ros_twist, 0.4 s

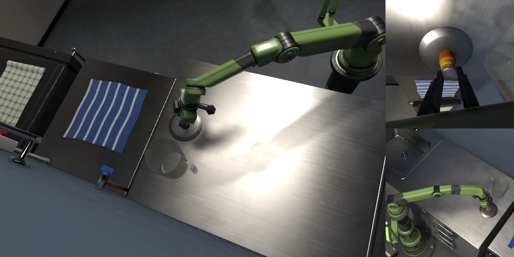R 669 -77 54, 39 -12 -91, 30 95 0, 29. Camera 623 371 977, 2 -40 -92, -90 40 -19

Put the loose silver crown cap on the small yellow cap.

twist: {linear: {x: -0.002, y: -0.002, z: -0.005}, angular: {x: 0.00, y: 0.00, z: 0.00}}
gripper: {position: 0.000}
